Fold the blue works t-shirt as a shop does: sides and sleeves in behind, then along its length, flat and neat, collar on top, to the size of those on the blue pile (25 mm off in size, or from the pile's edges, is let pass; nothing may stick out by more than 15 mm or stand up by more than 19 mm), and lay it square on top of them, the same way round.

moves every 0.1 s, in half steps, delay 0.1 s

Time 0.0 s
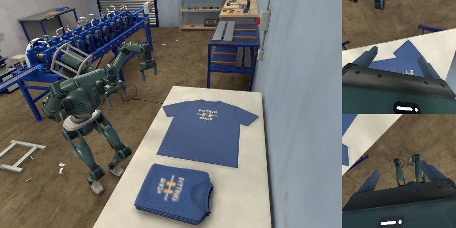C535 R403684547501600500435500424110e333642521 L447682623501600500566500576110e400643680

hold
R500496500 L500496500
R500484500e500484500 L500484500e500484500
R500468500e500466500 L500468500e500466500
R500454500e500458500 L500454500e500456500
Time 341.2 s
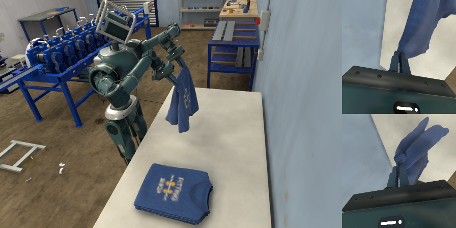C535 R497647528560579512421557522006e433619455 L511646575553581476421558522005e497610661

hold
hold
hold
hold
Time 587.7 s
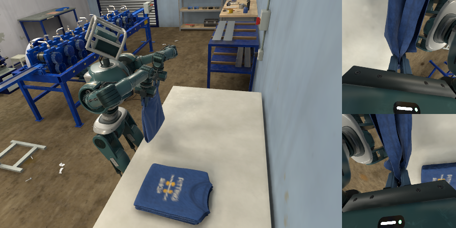C535 R448674518480598506594521473011e427614447 L462674565480598506406479527008e490639632

B501483500
B502480500
B502478500
B502475500
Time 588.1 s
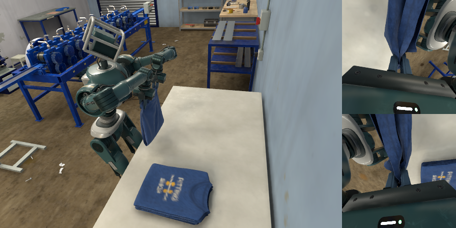C535 R447674510480598506594521473011e425614439 L461674558480598506406479527008e488639625

B502473500
B503470500
B503468500
B503467500
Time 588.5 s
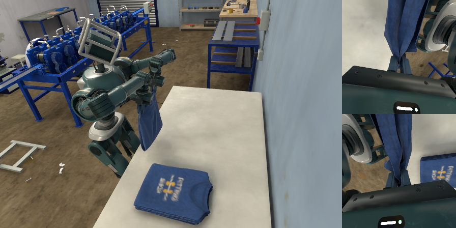C535 R445674499480598506594521473011e423614428 L458674546480598506406479527008e486639613

B503466500
B503464500
B503463500
B503462500
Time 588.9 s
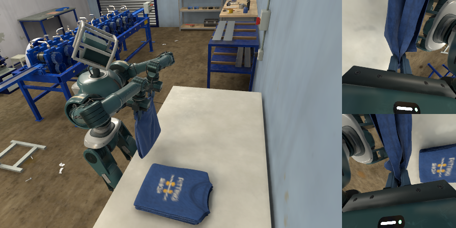C535 R442674484480598506594521473011e420614413 L456674531480598506406479527008e483639598

L500500500 B503462500
R500500500 B503461500
B503461500
B503461500
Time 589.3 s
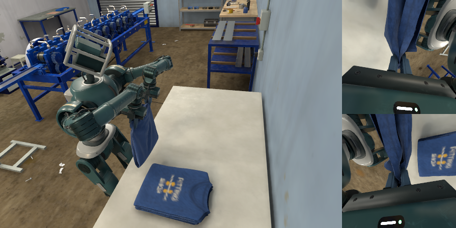C535 R439674467480598506594521473011e417614396 L453674514480598506406479527008e480639582

B503462500
B503462500
B503463500
B503465500
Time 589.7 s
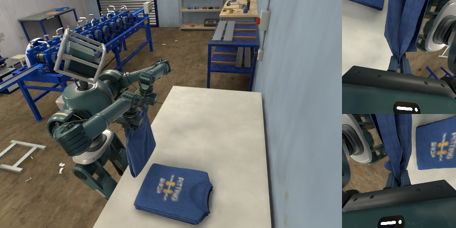C535 R436674450480598506594521473011e414614379 L449674498480598506406479527008e477639565

B503466500
B503467500
B503469500
B503471500
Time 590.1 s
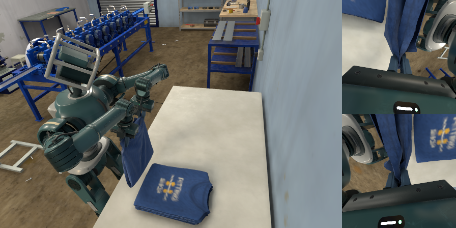C535 R433674435480598506594521473011e411614364 L447674483480598506406479527008e474639550

B502473500
B502475500
B502478500
B502481500
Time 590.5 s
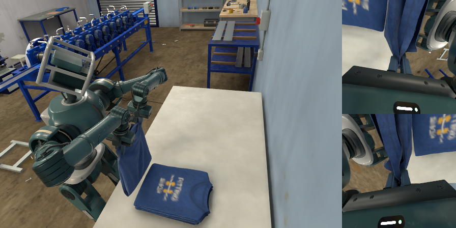C535 R431674423480598506594521473011e409614352 L444674470480598506406479527008e472639538

B501484500
B501486500
B501489500
B501492500
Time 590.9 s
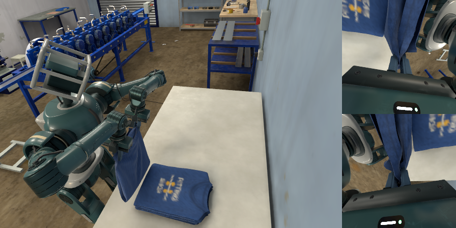C535 R429674415480598506594521473011e408614345 L443674463480598506406479527008e471639530

B500496500
hold
hold
hold
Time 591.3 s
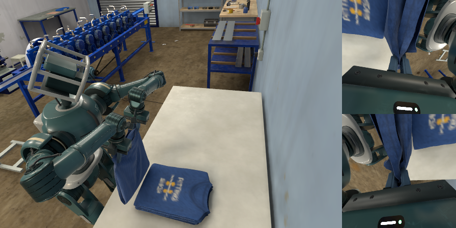C535 R429674413480598506594521473011e407614342 L443674461480598506406479527008e470639528

hold
hold
hold
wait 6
R507500503 L505500504
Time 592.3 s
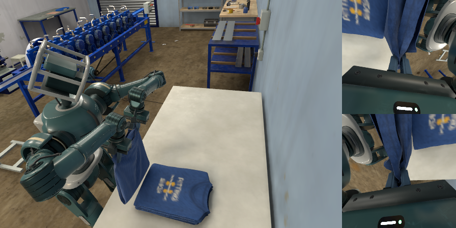C535 R429674413480598506594521473011e407614343 L443674461480598506406479527008e470639528

R513502508 L513502508
R517504510 L518504509
R520504508 L520504508e495492513
R521502503 L521504503e495486513
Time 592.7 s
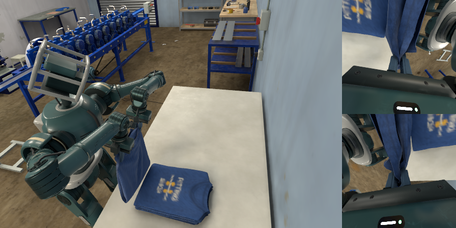C535 R432675415480598506594521473011e409614344 L446675463480598506406479527008e470640530

R521504498 L522504500e496488508
R522504497 L522504497
R524504496 L524504496
R523504494500502500500 L525506495
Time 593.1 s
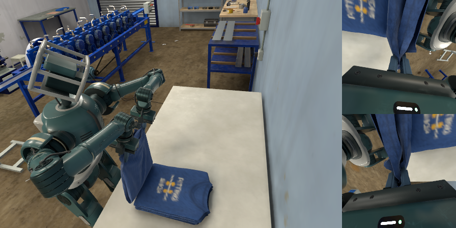C535 R437676415480598506594521473011e412615346 L450676462479598506406479527008e469638532

R521506495 L525506495500502500500
R521506495 L523506494
R520504494500502500500 L521506495
R518504495 L518504495501502497500
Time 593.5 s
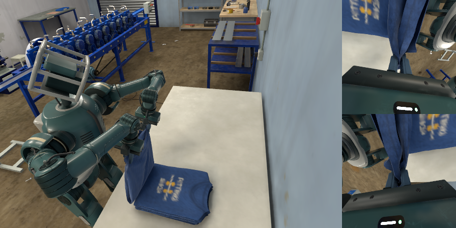C535 R442677414480598506594521473011e413616346 L456677461479598506406478527008e470639531

R514504495499502498500 L515502494
L509500496500502500500
hold
hold
